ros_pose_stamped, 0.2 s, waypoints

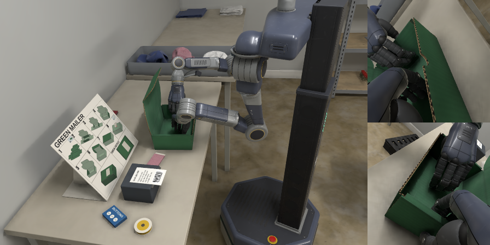R 457 95 33, 0 -1 -100, -42 91 -1, 11, tips 15 41 122, 20 66 124, 4 67 124, -12 68 121, -28 68 109. L 372 232 18, 20 11 -97, -56 83 -2, 62, tips 14 -7 124, 21 -84 125, 4 -85 125, -13 -85 122, -28 -88 110. Base. Camera -253 1123 812, 47 -69 -56, -85 -52 -8
right_pose: {position: {x: 0.4569, y: 0.0945, z: 0.0326}, orientation: {x: 0.213, y: -0.977, z: 0.006, w: 0.002}}
right_gripper: {position: 0.0106}
right_thumb: {thumb_x: 0.0153, thumb_y: 0.0409, thumb_z: 0.1222}
right_index: {index_x: 0.0204, index_y: 0.0659, index_z: 0.1240}
right_middle: {middle_x: 0.0042, middle_y: 0.0670, middle_z: 0.1238}
right_ring: {ring_x: -0.0123, ring_y: 0.0678, ring_z: 0.1206}
right_little: {little_x: -0.0275, little_y: 0.0685, little_z: 0.1092}
left_pose: {position: {x: 0.3716, y: 0.2318, z: 0.0180}, orientation: {x: -0.291, y: 0.950, z: 0.024, w: 0.111}}
left_gripper: {position: 0.0624}
left_thumb: {thumb_x: 0.0144, thumb_y: -0.0072, thumb_z: 0.1244}
left_index: {index_x: 0.0210, index_y: -0.0845, index_z: 0.1251}
left_middle: {middle_x: 0.0040, middle_y: -0.0847, middle_z: 0.1253}
left_ring: {ring_x: -0.0128, ring_y: -0.0850, ring_z: 0.1216}
left_little: {little_x: -0.0278, little_y: -0.0881, little_z: 0.1095}
base: {forward: 0.0000, left: 0.0000, turn_left: 0.000}

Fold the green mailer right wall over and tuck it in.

right_pose: {position: {x: 0.4559, y: 0.0993, z: 0.0336}, orientation: {x: 0.214, y: -0.977, z: 0.004, w: 0.003}}
right_gripper: {position: 0.0000}
right_thumb: {thumb_x: 0.0193, thumb_y: 0.0685, thumb_z: 0.1083}
right_index: {index_x: 0.0204, index_y: 0.0535, index_z: 0.1202}
right_middle: {middle_x: 0.0042, middle_y: 0.0616, middle_z: 0.1219}
right_ring: {ring_x: -0.0122, ring_y: 0.0648, ring_z: 0.1206}
right_little: {little_x: -0.0275, little_y: 0.0670, little_z: 0.1088}
left_pose: {position: {x: 0.3723, y: 0.2329, z: 0.0030}, orientation: {x: -0.290, y: 0.951, z: 0.023, w: 0.104}}
left_gripper: {position: 0.0470}
left_thumb: {thumb_x: 0.0225, thumb_y: -0.0223, thumb_z: 0.1243}
left_index: {index_x: 0.0230, index_y: -0.0794, index_z: 0.1262}
left_middle: {middle_x: 0.0041, middle_y: -0.0849, middle_z: 0.1253}
left_ring: {ring_x: -0.0129, ring_y: -0.0852, ring_z: 0.1216}
left_little: {little_x: -0.0281, little_y: -0.0878, little_z: 0.1095}
base: {forward: 0.0004, left: -0.0002, turn_left: 0.000}
